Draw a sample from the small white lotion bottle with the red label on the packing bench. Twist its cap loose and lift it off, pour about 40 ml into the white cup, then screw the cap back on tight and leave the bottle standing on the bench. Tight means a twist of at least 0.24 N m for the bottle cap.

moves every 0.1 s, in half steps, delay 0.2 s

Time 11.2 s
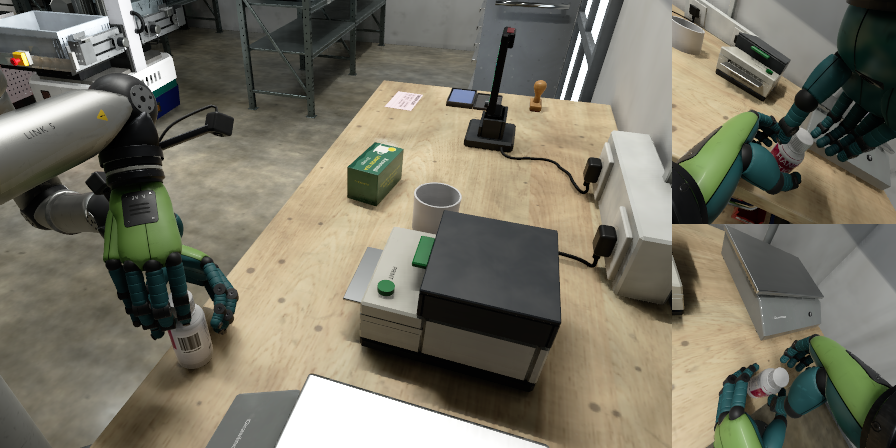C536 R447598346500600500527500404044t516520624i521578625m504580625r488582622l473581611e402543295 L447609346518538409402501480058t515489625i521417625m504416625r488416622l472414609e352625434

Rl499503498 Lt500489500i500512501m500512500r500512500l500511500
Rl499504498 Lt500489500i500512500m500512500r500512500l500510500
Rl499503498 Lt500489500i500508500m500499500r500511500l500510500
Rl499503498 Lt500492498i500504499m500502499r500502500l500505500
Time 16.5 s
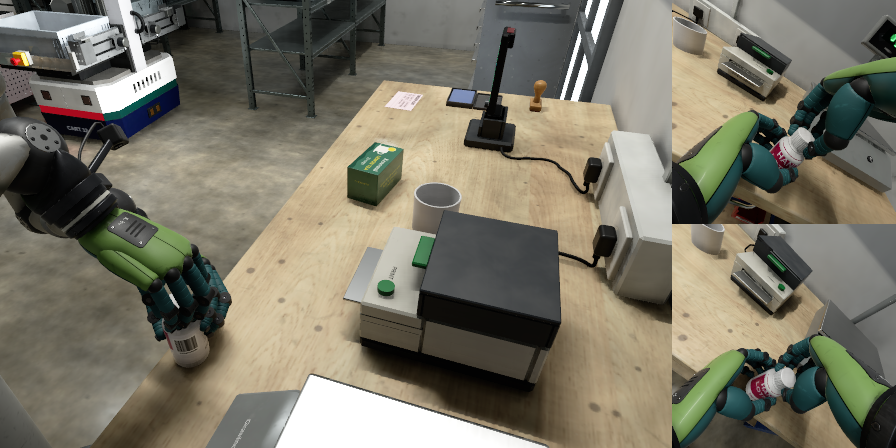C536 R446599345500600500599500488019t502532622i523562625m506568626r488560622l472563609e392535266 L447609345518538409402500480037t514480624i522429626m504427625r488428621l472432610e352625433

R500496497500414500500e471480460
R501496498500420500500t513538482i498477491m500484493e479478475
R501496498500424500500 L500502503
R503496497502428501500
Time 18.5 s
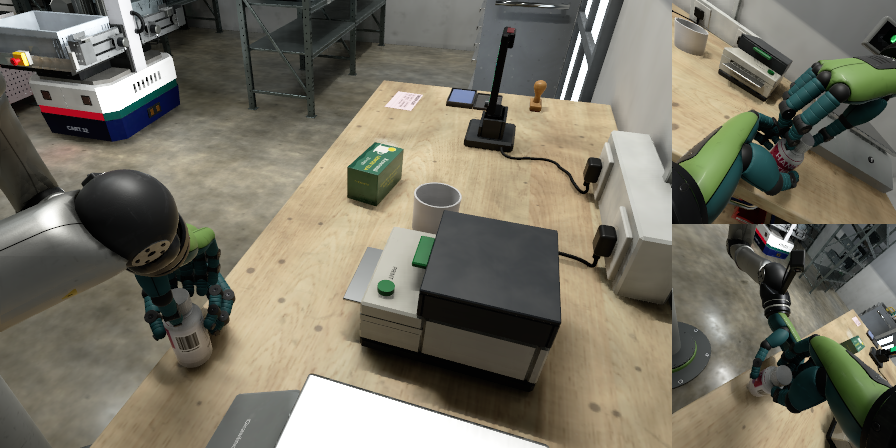C536 R446598344500600500484500599037t515523624i522575626m505574625r488569622l472572610e391552266 L447609346519538409402500480053t514488624i522421625m504418625r488420622l472421610e352625434

R500498500t500493500i500505500m500507500r500509500l500508500 Lt501504500i500494500m500496500r500495500l500494500
R500494500500506500500t500496500i500503500m500503500r500505500l500504500 L500498500t501502500i500497500m500498500r500497500l500497500
R499486502500532500500t500493500i500507500m500506500r500507500l500507500 Lt500506500i500494500m500494500r500494500l501495499
R499482502499560502500t500493500i500507500m500505500r500507500l500507500 Lt500506500i500494500m500494500r500493500l500495499
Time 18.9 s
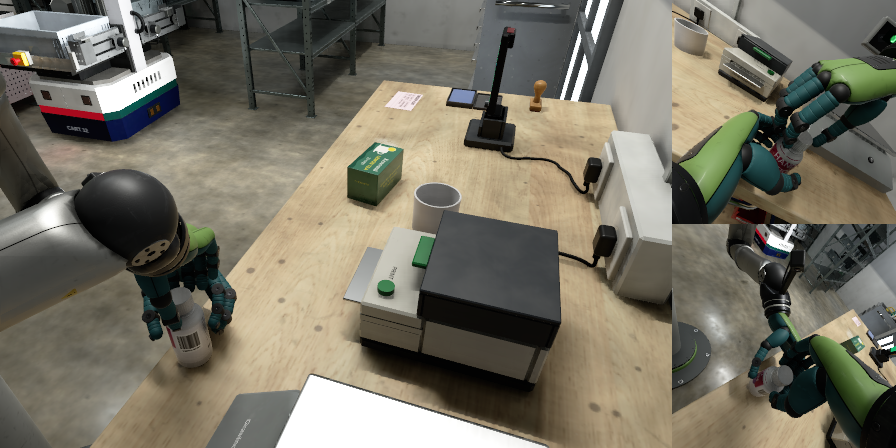C536 R446598344500600500484500599048t515516624i521578625m504580625r487578622l472581610e391552265 L447609346519538409402500480060t515491624i521416626m504416625r487416622l472413609e352625434

R499482502500574500500e475462455 Ll500495499
R500482503501580498500
R499486502500580500500 Lm500499500l500499500
R497492503502576501500e490472487
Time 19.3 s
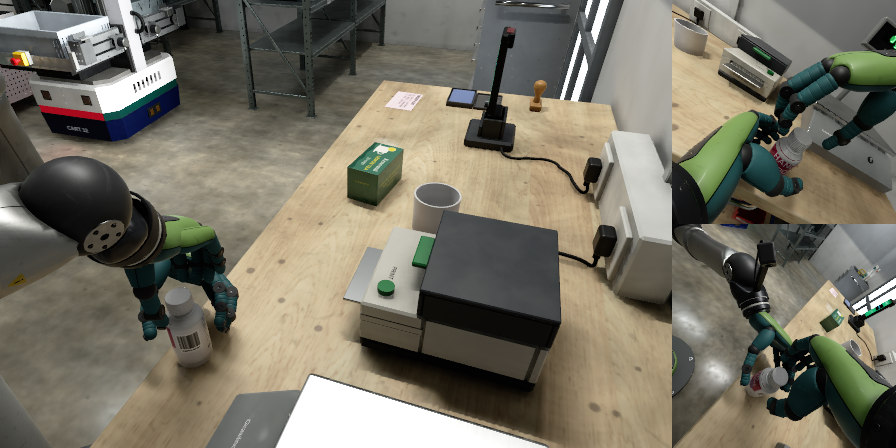C536 R446594344500600499530501595061t515509624i521585625m504585625r487586622l472588610e386544256 L447609346519538409402500480071t515496624i521410626m504410625r487409622l472408608e352625434

R500494503500578500500e497508497
R502498501500582500500
R502500504500586500500
R502500504500592500500
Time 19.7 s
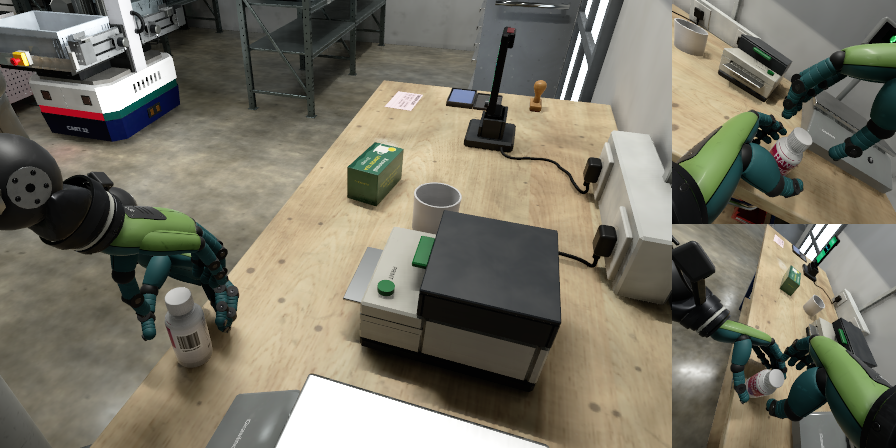C536 R446592344500600500578501562062t515509624i521585625m504586625r487586622l472588610e385542256 L447609346519538409402501480072t515497624i521410626m504410625r487409622l472408608e352625434

R502498504500598500500
R503500503500600500500
R504500501497600500500e544500581
R504500501497600500500
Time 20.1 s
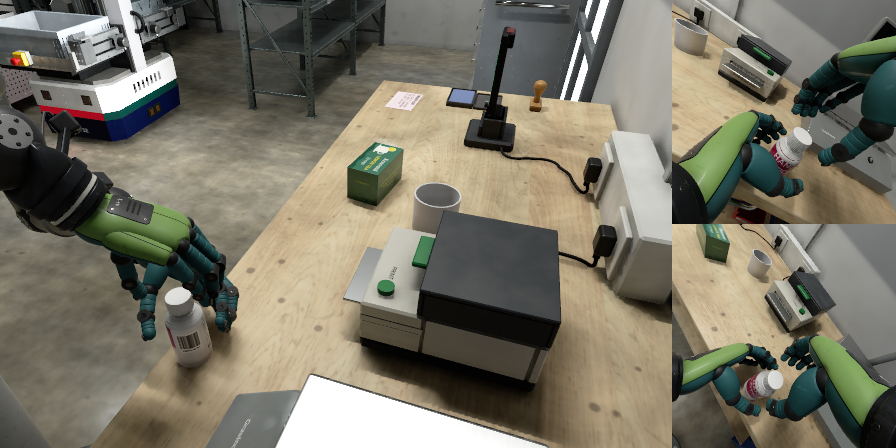C536 R446592345500600501600500497062t515509624i521585625m504586625r487586622l472588610e392543266 L447609346519538409402501480072t515497624i521410626m504410625r487409622l472408608e352625434

R502500501499598502500e538472589
R502502501499588502500e529450581
R503498500499576502500e520462569
R500500500499548502500
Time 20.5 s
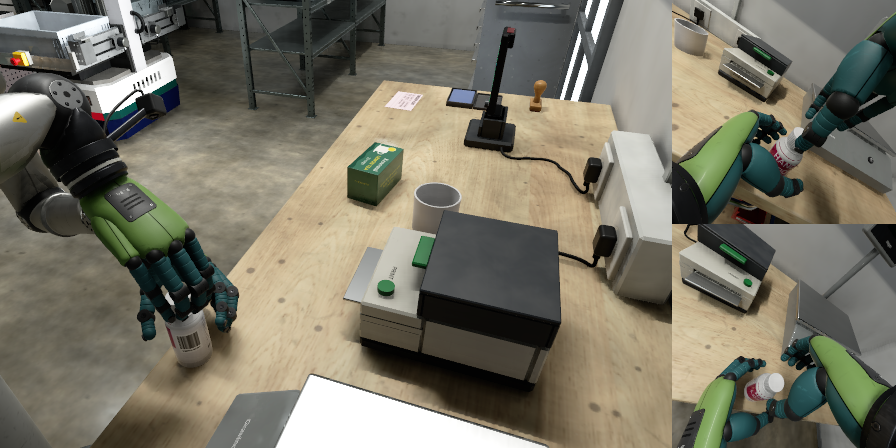C536 R447592345501600501572500431062t515509624i521585625m504586625r487586622l472588610e400538284 L447609346519538409402500480072t515497624i521410626m504410625r487409622l472408608e352625434

R500500500
R500500500499502502500
hold
Rt500502500i500498500m500499500r500499500 Lt500498500i500501500m500502500r500501500l500502501
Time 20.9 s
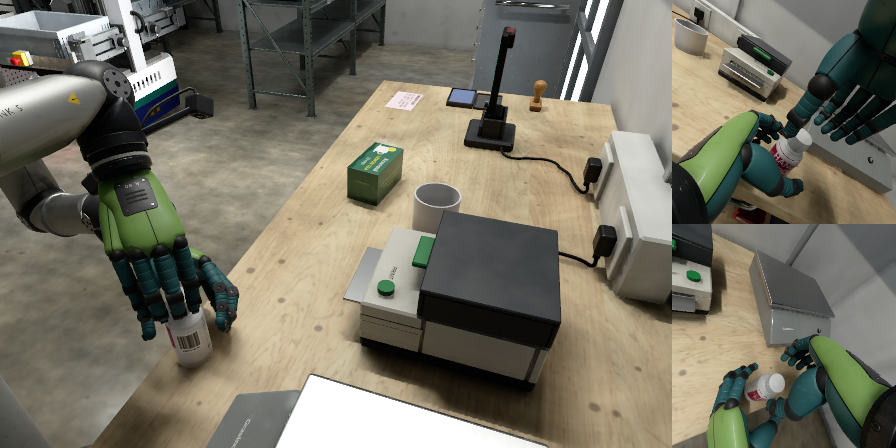C536 R448592345501600500549500413062t515509624i521585625m504586625r487586622l472588610e401536290 L447609346519538409402501480072t515497624i521410626m504410625r487409622l472408608e352625434

R497506500t500505500r500497500l500497500 Lt500496500i500504500m500504500r500504500l500503501
R496512502t501511500i500495500m500498500r500494500l500494500 L499500502t500495500m500505500r500506500l500504501
R496520502t500504500m500497500r500497500l500499499 L499502504t500495500i500504500m500505500l500504500
R499524502t500503500i500495500m500495500r500495500l500497499 Lt500495500i500504500m500505500r500504500l500504500
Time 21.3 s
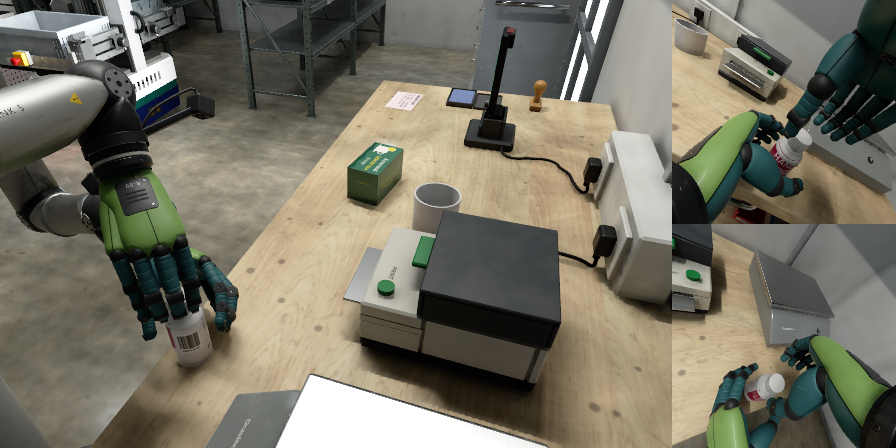C536 R447593346500600500549500413057t515512624i521584625m504585625r488584622l472585610e401537290 L447609346519538409402501480067t515494624i521412626m504412625r487411622l472411609e352625434

R500522500t500501500i500495500m500495500r500495500l500496500 Lt500496500i500504500m500504500r500504500
R500516500t500503500i500494500m500494500r500494500l500494500 Li500501500m500501500r500505500l500504500
R500510500t500508500i500491500m500490500r500491500l500490500 Lt501484498i499508499m500504499r500506500l500505500
Rt500510500i500488500m500489500r500487500l500488500 Lt500497500i500504500m500504500r500503500l500502500
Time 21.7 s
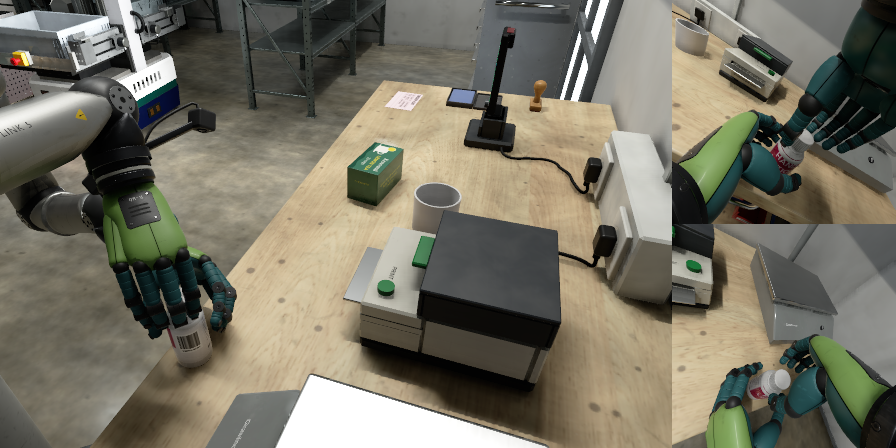C536 R447598346500600500549500413047t515517624i521577625m504579625r488577622l472580609e401539290 L447609346519538409402501480056t515489624i521417626m504418625r487417622l472416609e352624435

Rt500510500i500488500m500489500r500487500l500488500 Lt500495500i500507500m500509500r500506500l500505500
Rt500509500i500490500m500489500r500494500l500495500 Lt500504500i500510500m500511500r500511500l500510500
Rt500504499i500497499m500500499r500498499l500497500 Lt500502500i500512500m500499500r500513500l500511500
Rt502522493i499489496m500498498 Lt501488498i500504499m500502499r500503500l500503500
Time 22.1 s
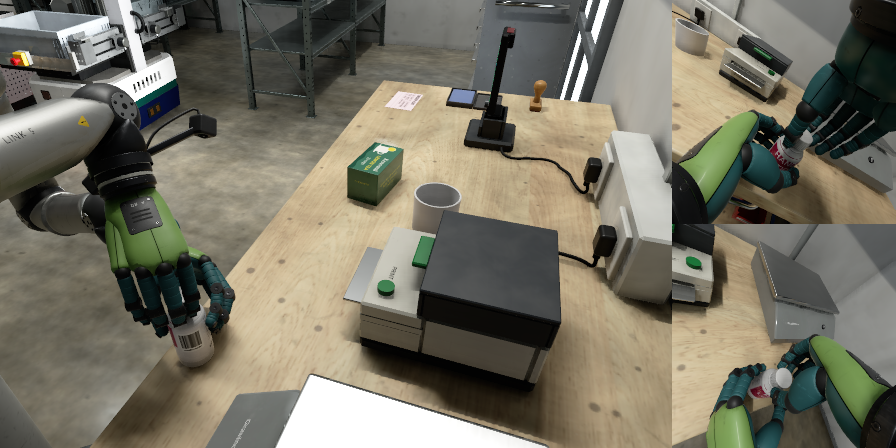C536 R447598346500600500549500413026t515526624i521566626m504566625r487563622l472566609e401540290 L447609346519538409402501480043t515482624i521424625m504424625r487424622l472422609e352624435

Rt505538483i499482492m500494496 Lt502467492i500509497m500506498r500498499
Rt505534485 Lt504453483i499518494m501512497
R500500500500476500500t504528489i499479493m501491497r500499500l501498500 L499500502i499522494r501507498
R500500500500446500500t504530487i499476491m501489496r500497500l501497500e489478460 Lt504457482i499526492m501515496r501507498l500502500
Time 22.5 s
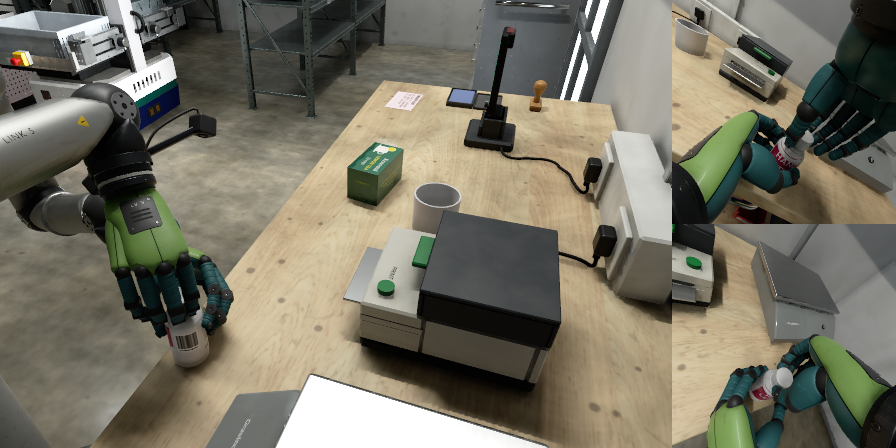C536 R447598346500600500549500413022t515530623i521567626m504567624r488563621l472565609e401540290 L447609346519538409402500480038t516479624i521426625m504425625r487427622l472428610e352625435

R500500497500424500500t504534484i499474490m501488496 L500502500m500516496l500503500
R498500499500410500500t504539481i498472489m501487496
R498500499500402500500e467482418 Lr500506499
R498500499500398500500m500487495
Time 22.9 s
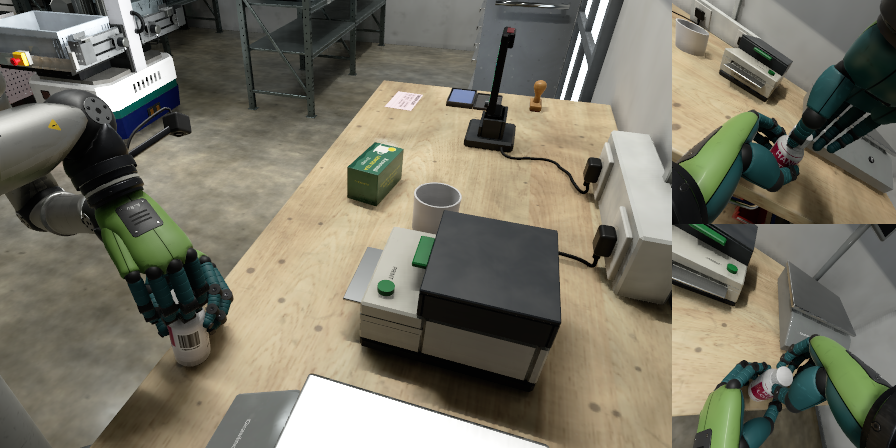C536 R447598346500600500581500442021t516530623i524566626m504566625r488560621l473562609e398536278 L447609346519538409402501480037t517478624i521426625m504425625r488428621l472430610e352625435

R497500500500398500500e459492421
R497500500500400500500 Lt502457481
R497500500503408500500e465492448
R498500499503418500500e474482465
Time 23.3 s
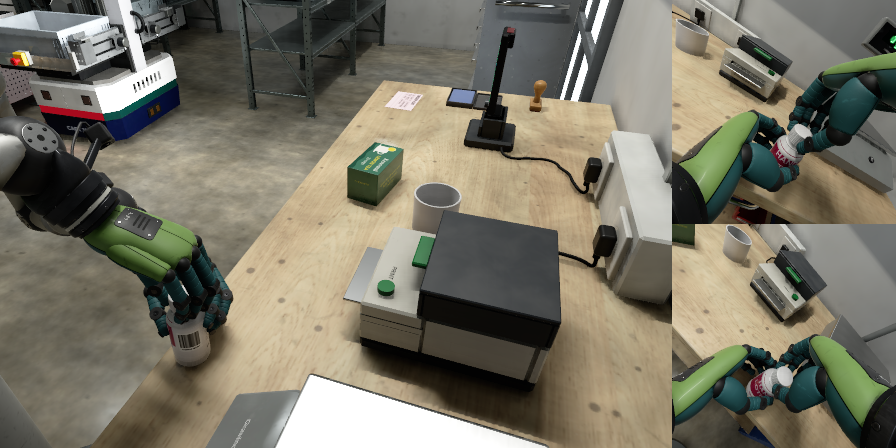C536 R446598346500600499599501514021t515530623i524566626m503566625r488560621l473562609e390534263 L447609346519538409402501480037t517478624i521427625m503426625r487428622l472430610e352624435

R498500499503424500500
R500500497503428500500
R500500497500432500500
R500500497500430500500e501560498 Lt501457481
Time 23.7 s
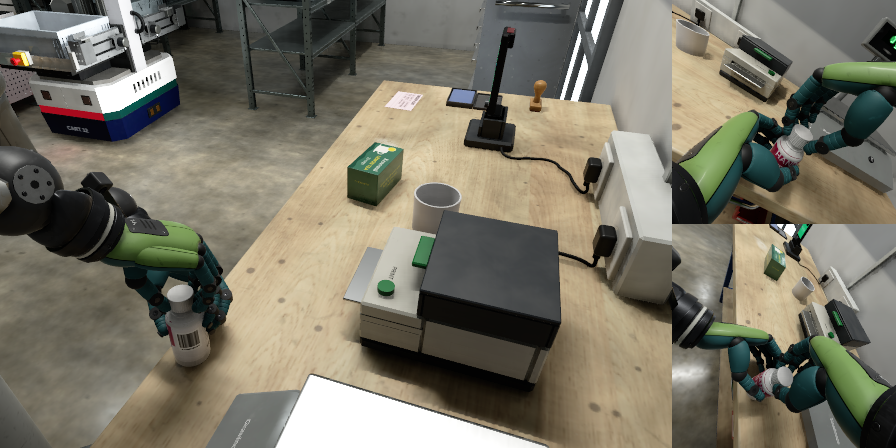C536 R446598346500600500573500568021t514530623i524566626m503566625r488560621l473562609e386532257 L446609346519538409402501480037t517478624i521427625m504426625r487428622l472430610e351624435

R500500500500424500500t508538481e507600511
R500502497500418500500e514594527
R500502497500422500500
R498500499500430500500
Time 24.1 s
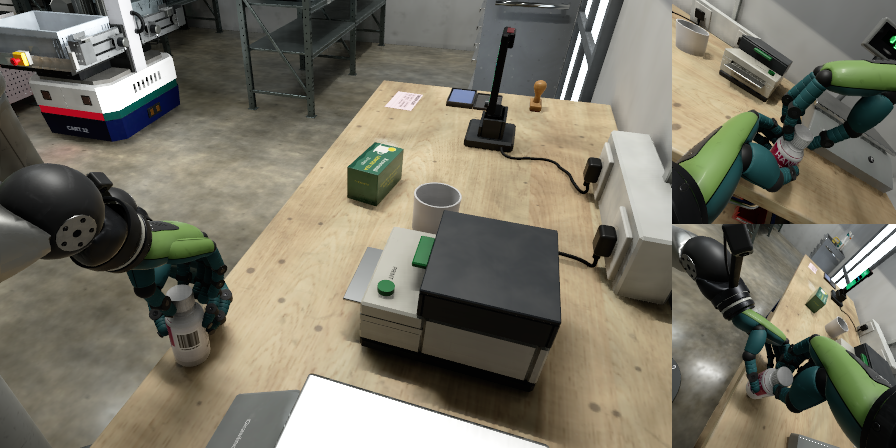C536 R446598345500600500526500597021t514530623i524565626m503566625r488560621l473562609e388549260 L446609346519538409402501480037t516478624i521427625m503426625r487427622l472430610e351624435

R498498499500454500500
R500496500500482500500
R500492500t507537482
R502488501t506530488i496477491m501489496
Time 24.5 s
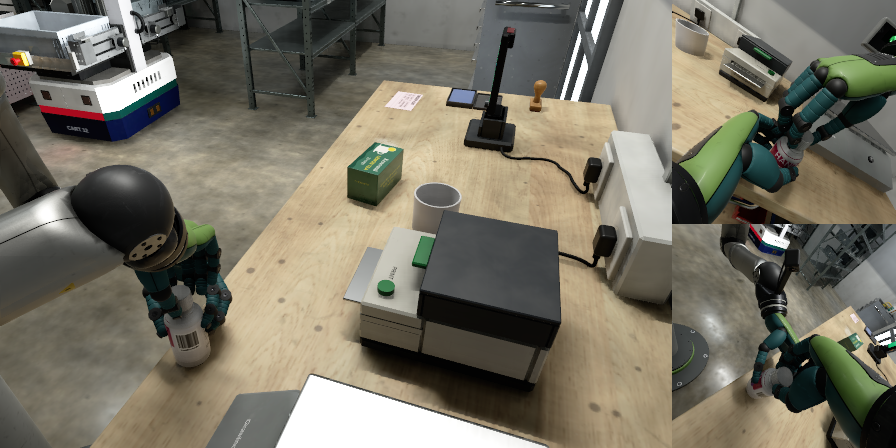C536 R446598345500600500484500599021t515530623i524566626m503566625r488560621l473562609e391552266 L446609346519538409402501480037t515479624i521428625m504426625r487427622l472430610e351625435

R500490500t505527490i496478492m501490496
Ri497478492
Rt503528489i499479493m501492497
hold
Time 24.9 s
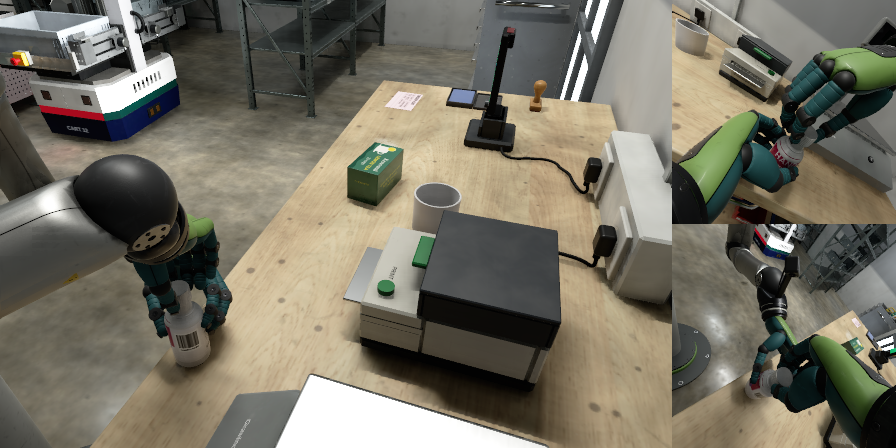C536 R446596345500600500483500599021t517529624i520566626m503565625r488560621l473562609e392551266 L446609346519538409402501480037t515479624i521428625m504426625r487427622l472430610e352625435

hold
R501496498
R501488498t501528489
R500468500 L505496504
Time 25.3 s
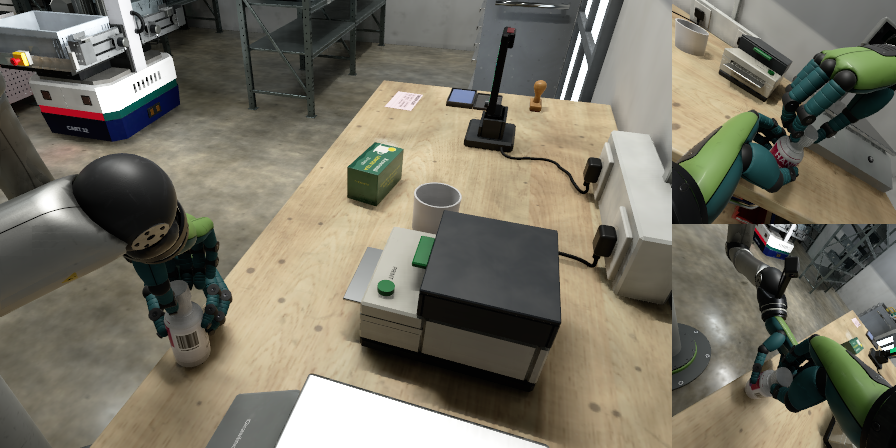C536 R446596345500600500483500599021t518529624i519567626m503565625r488560621l473562609e392551266 L446609346519538409402501480037t515479624i521428625m504426625r487427622l472430610e352625435

R500446500 L506486505
R500426500e504456498 L512468510
R500416497t500528489i501478492 L517452517
R501426498 L528444526
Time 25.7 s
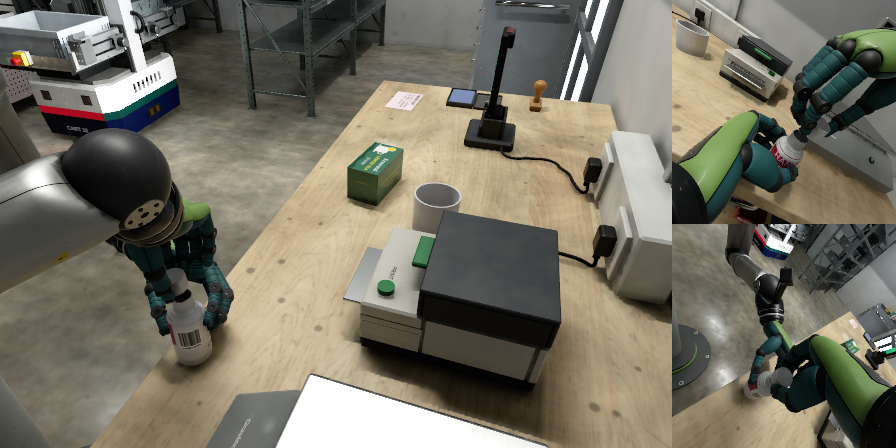C536 R446587345500600500484500599021t517529624i519566626m503565625r488560621l473562609e392545266 L447607347519538409402500480037t515478624i521427625m503426625r487427622l472430610e354624435

R499448502 L538442532
R500474500 L552450541501498498500
R500490500 L564460554e571476543
Rm501490496 L577470564503498500500
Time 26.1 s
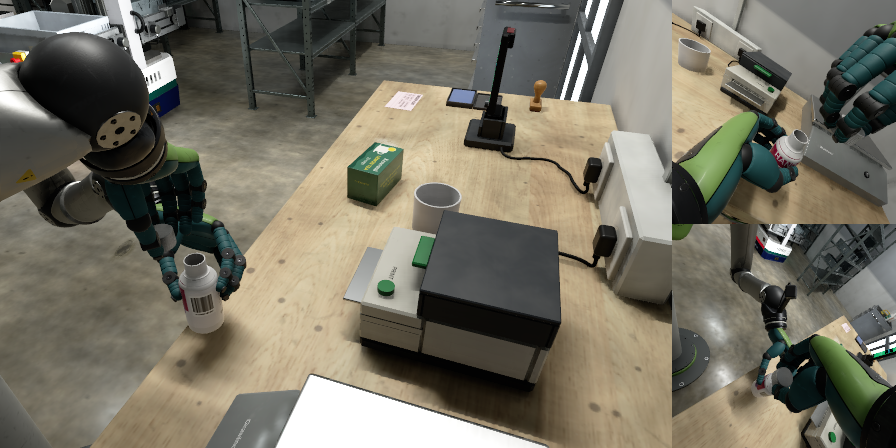C536 R446573345500600500483500599021t515530624i523566626m504566625r488560621l473562609e393539267 L454595353519538409402501480037t515478624i521427625m503426625r487427622l472430610e366623439

R502500501t503527490 L584474571503498500500
L584476571503496500500
L583478572503496497500
L582480571503496497500
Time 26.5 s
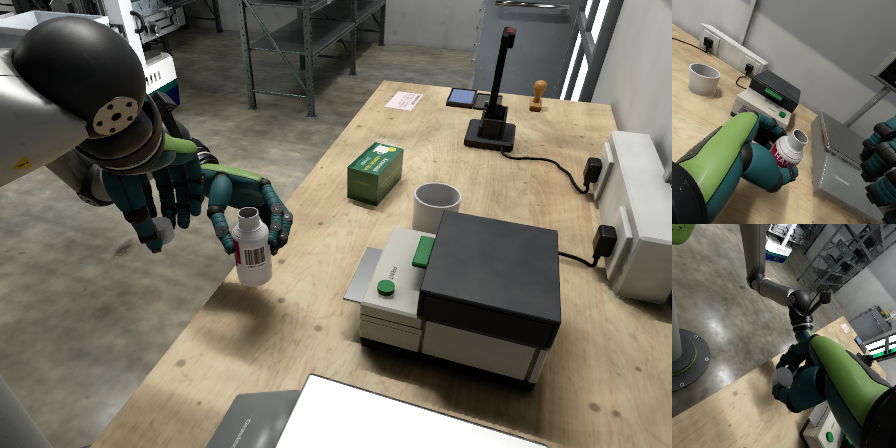C536 R446572345500600500484500599021t514529624i523565626m504566625r488560621l473562609e393539267 L472589367520540411402501478037t515478624i521427625m503426625r487427622l472430610e381615450

L583482569503496500500
Rt504528489 L584486571503496500500
L583492569503496497500
L583496572503496497500
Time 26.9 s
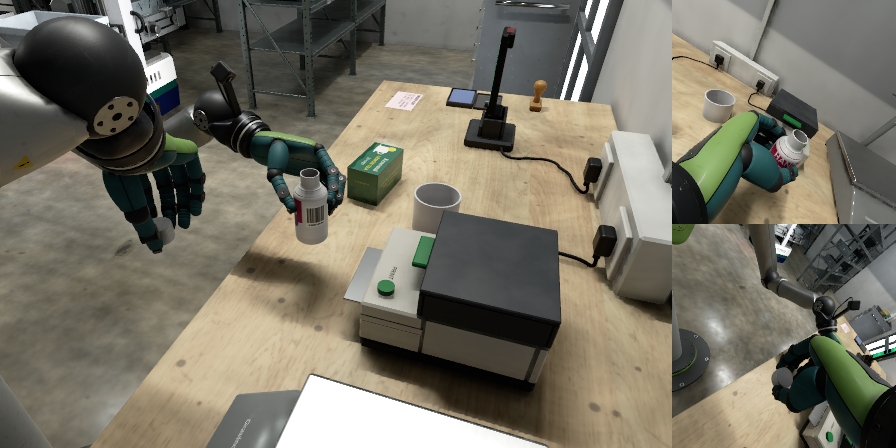C536 R446572345500600500484500599022t514529624i523565626m504566625r488560621l473562609e393539267 L490585383523541412403503476037t515478624i521427625m503426625r487427622l472430610e391606459

L585498573503496500500
L586500572503496500500m501516495
Rt505528489i497479492 L584500568504496498500
L584500568
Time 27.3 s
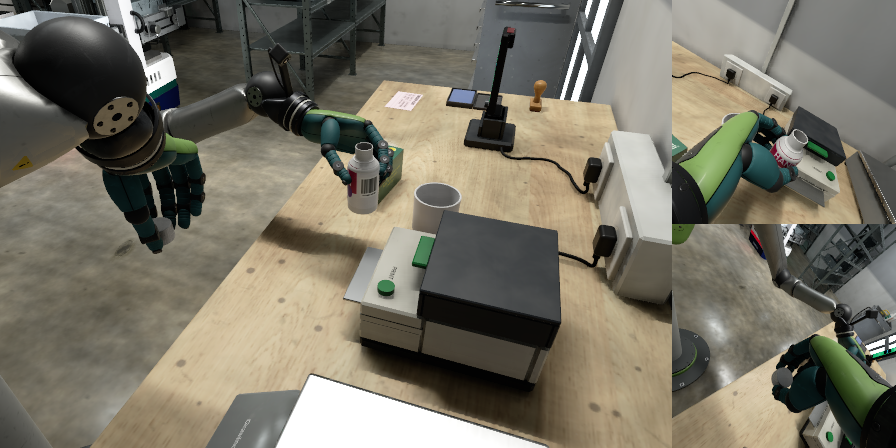C536 R446572345500600500484500599021t514529624i523565626m504566625r488560621l473562609e393539267 L509584399525542413404504474037t515478624i521427625m503426625r487427622l472430610e400597462

L584502568503496500500
L581502565504496498500
L577500561505496497500
L563500550512496495500
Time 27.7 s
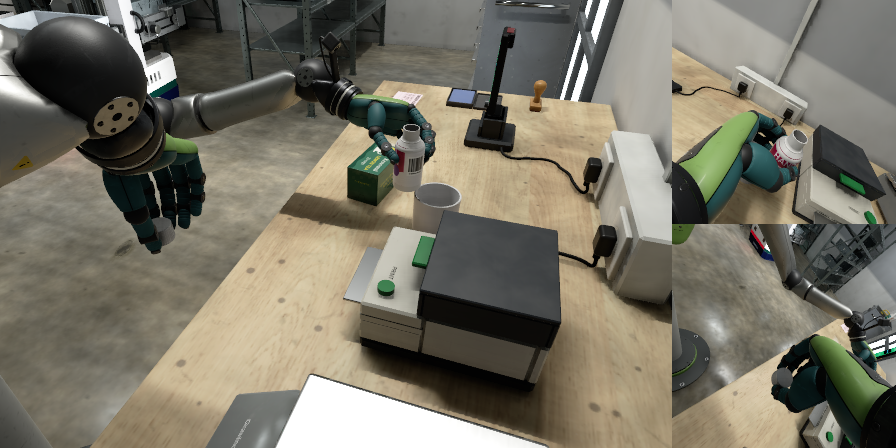C536 R446572345500600500484500599022t516529624i520566626m504565625r488560621l473562609e393539267 L528584414527544414404506472037t515478624i521428625m503426625r487427622l472430610e412590459

L547500537522496492500
L527502520526498491500
L512504507530498489500
L503502500526498491500
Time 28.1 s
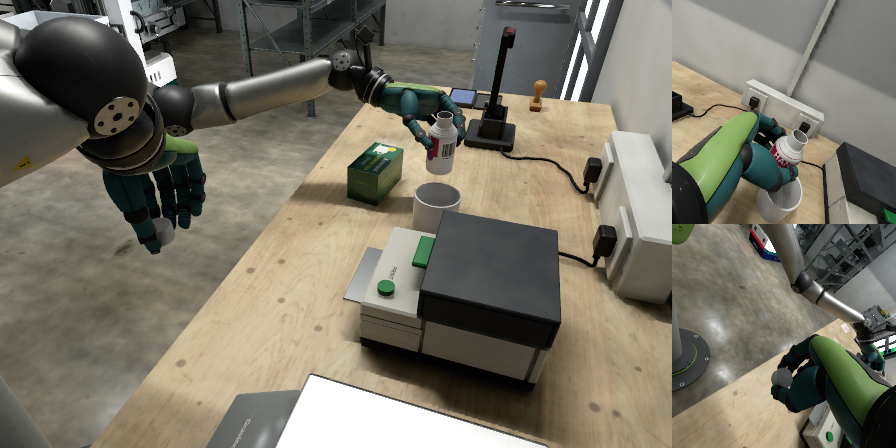C536 R446572345500600500484500599022t516529624i520566626m504565625r488560621l473562609e393539267 L540585424531552420405513472037t515478624i521428625m503426625r487427622l472430610e420583455

L500500497516500493500t506454479i499527491m501517495
Rt502528489m501492497 L500500500508500496500l500503500
hold
L498500499
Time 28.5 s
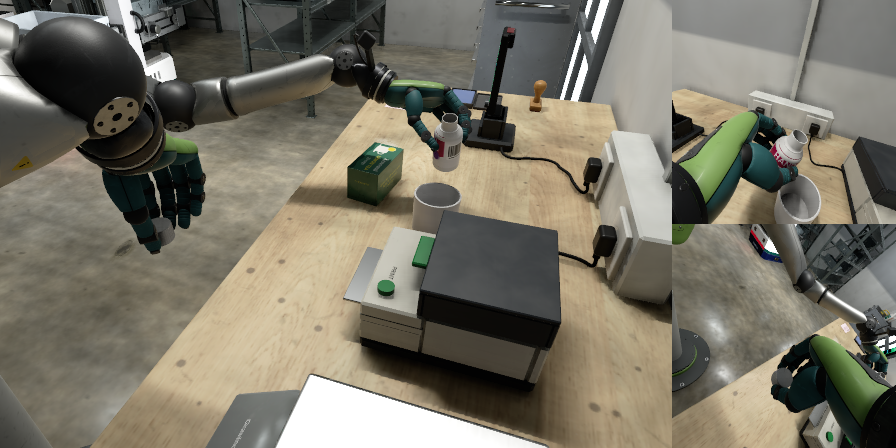C536 R446572345500600500484500599022t516529624i520566626m504565625r488560621l473562609e393539267 L541585425535562430406524474037t516478624i521427625m504426625r487428622l472431610e419583456

hold
hold
hold
hold
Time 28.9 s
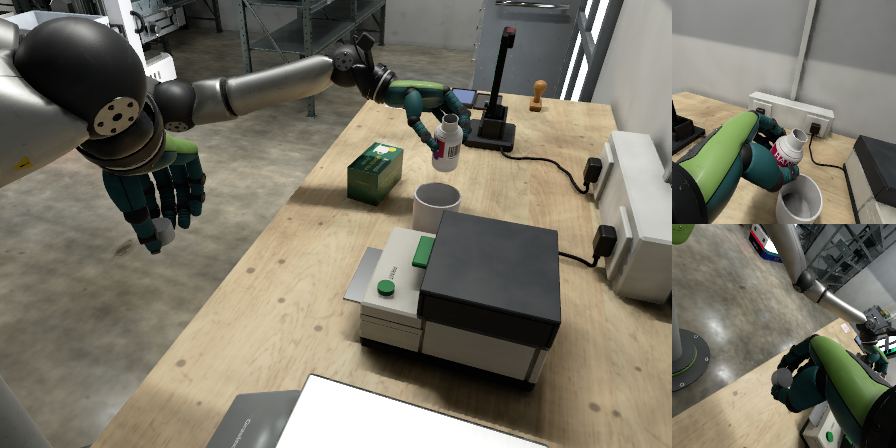C536 R446572345500600500484500599022t516529624i520565626m504565625r488560621l473562609e393539267 L541585425535562430406524474037t517478624i521427625m504426625r487428622l472433610e419583456

hold
hold
L500500497510500498500
L498504496522500492500
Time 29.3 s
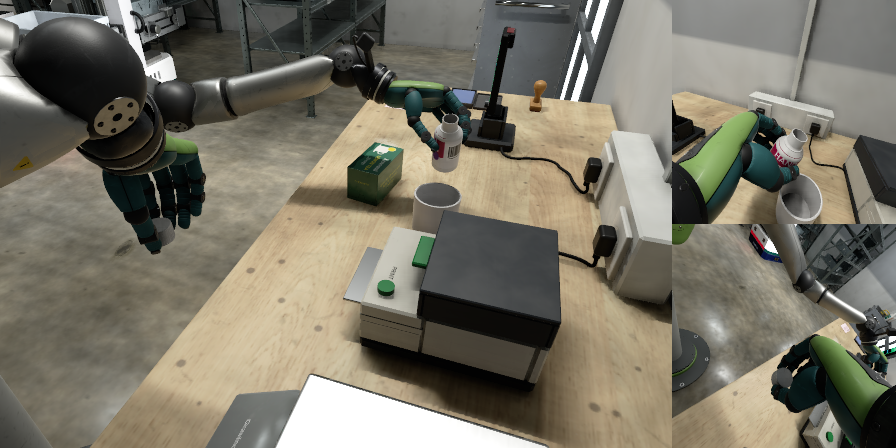C536 R446572345500600500484500599022t516529624i520565626m504565625r488560621l473562609e393539267 L541585425535562430406524474037t517478624i521427625m504426625r487428622l472433610e419583456

L496508492538502482500
L496514489553502477500
L498518490560502475500
L498524496564502473500
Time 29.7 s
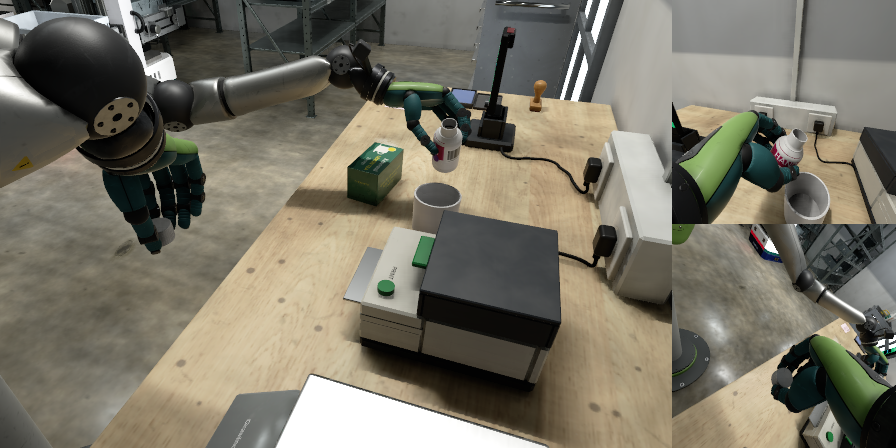C536 R446572345500600500484500599022t516529624i520565626m504565625r488560621l473562609e393539267 L541587424541573445409537482037t517478624i521427625m504426625r487428622l472433610e417583458

L498524499566500474500
L500522497566500474500
L499514494566500474500
L498508493566500474500
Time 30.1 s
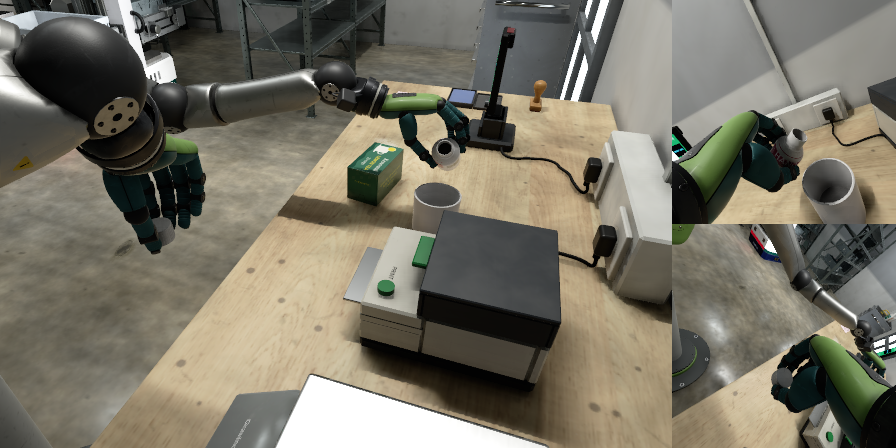C536 R446572345500600500484500599022t516529624i520565626m504565625r488560621l473562609e393539267 L541593424556581484419558507037t517478624i521427625m504426625r487429622l472433610e415586458

L496498489567500475500
L495494488567500475500m501517495r501506499
Rt501528489 L493488486566500474500
L493486484566500474500
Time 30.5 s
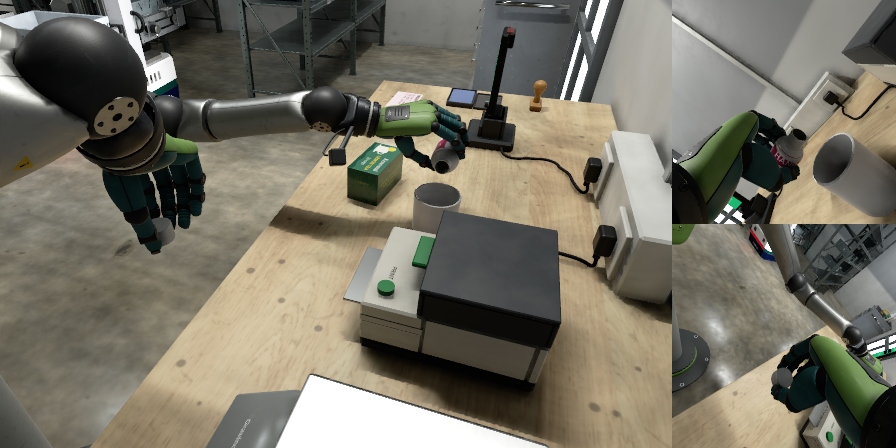C536 R446572345500600500484500599022t516529624i520565626m504565625r488560621l473562609e393539267 L541593424571567523430561538036t518478624i521427625m504426625r487429622l472433610e413592454

L493486481567500475500
L493486481569500474500t502453479r500506498e493518484
L491488480563500474500
L491490480559500476500
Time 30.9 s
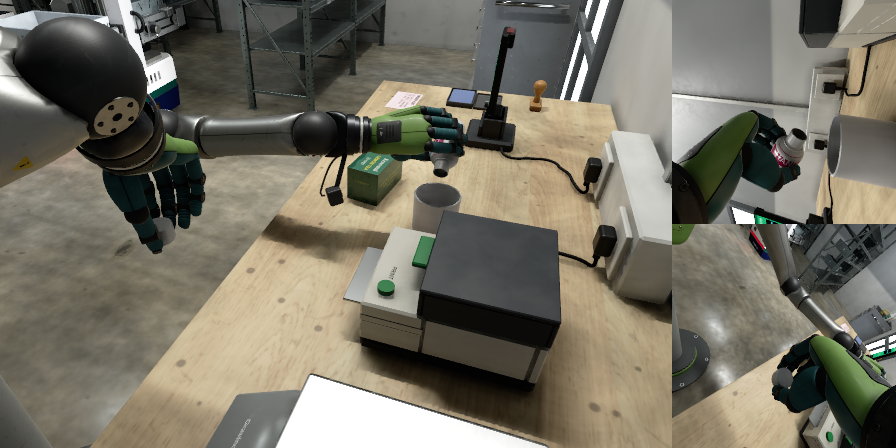C536 R446572345500600500484500599022t514529624i520565625m504566625r488560621l473562609e393539267 L540589421581534549441546566036t519478624i521427625m504427625r488430622l472433610e411597450

L494494485545500483500
L496496492530500489500
hold
L498500499504500498500
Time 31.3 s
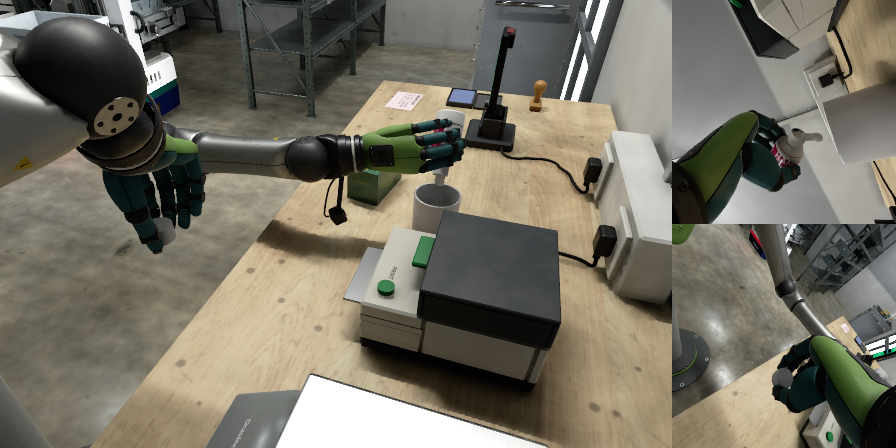C536 R446572345500600500484500599022t514529624i520565625m504566625r488560621l473562609e393539267 L538586417583500555446526580036t519478624i521427625m504427625r487430621l472433610e409600447

hold
hold
hold
hold
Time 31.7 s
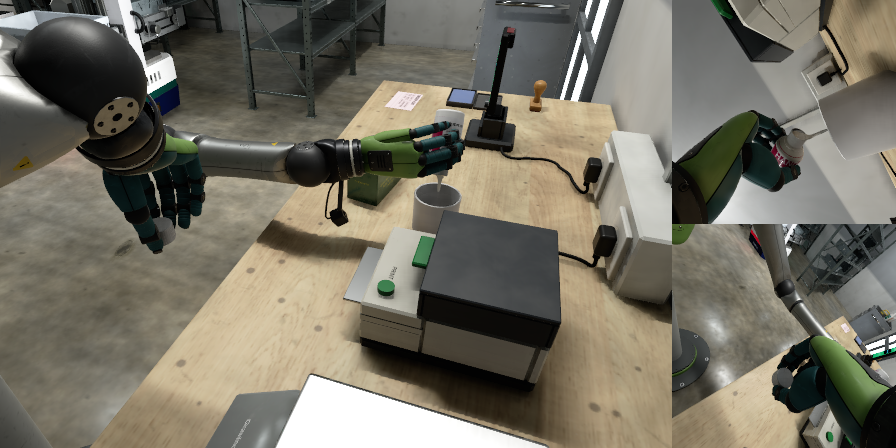C536 R446572345500600500484500599022t514529624i520565625m504566625r488560621l473562609e393539267 L538586417583497555447523581036t519478624i521427625m504427625r487430621l472433610e409600447

Rt504528489
hold
hold
hold
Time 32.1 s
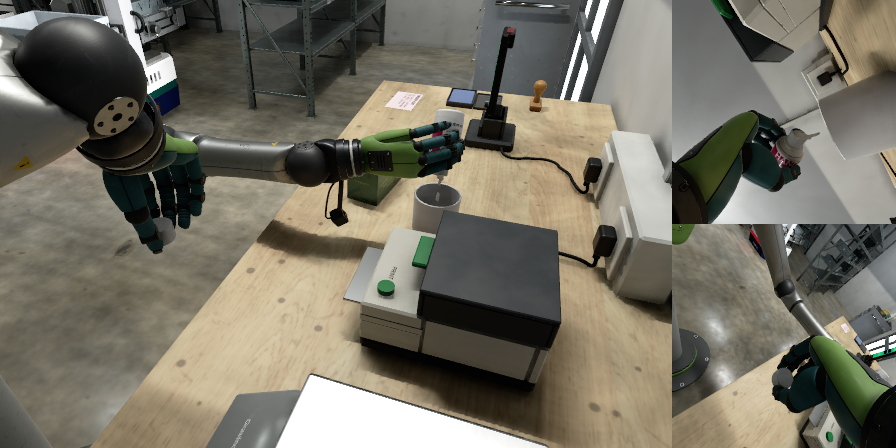C536 R446572345500600500484500599022t514529624i520565625m504566625r488560621l473562609e393539267 L538586417583497555447523581036t519478624i521427625m504427625r487430621l472433610e409600447

hold
hold
hold
hold
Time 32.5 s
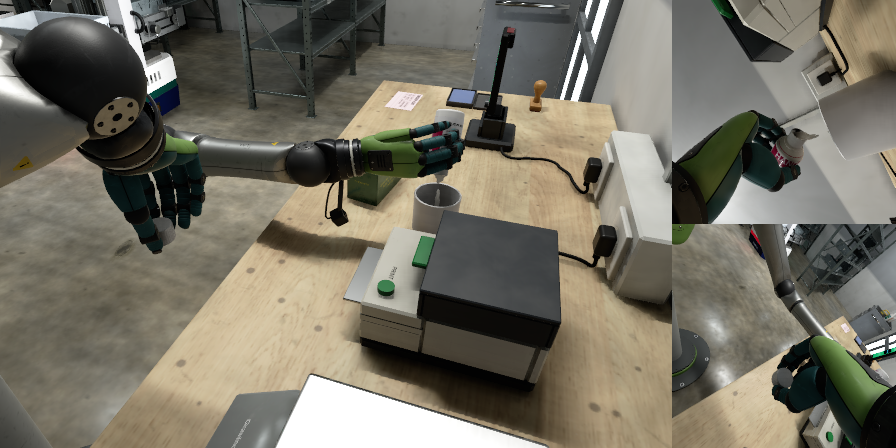C536 R446572345500600500484500599022t514529624i520565626m504566625r488560621l473562609e393539267 L538586417583497555447523581036t519478624i521427625m504427625r487430621l472433610e409600447

hold
hold
hold
hold
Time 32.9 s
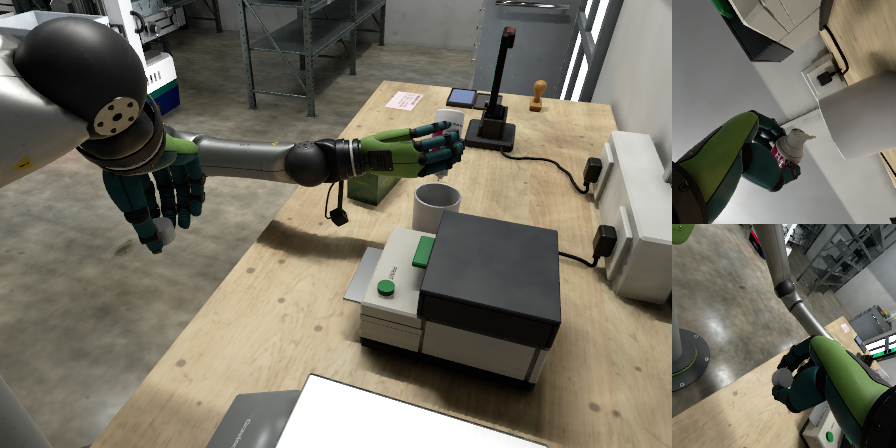C536 R446572345500600500484500599022t514529624i520565626m504566625r488560621l473562609e393539267 L538586417583497555447523581036t519478624i521427625m504427625r487430621l472433610e409600447

hold
hold
hold
hold
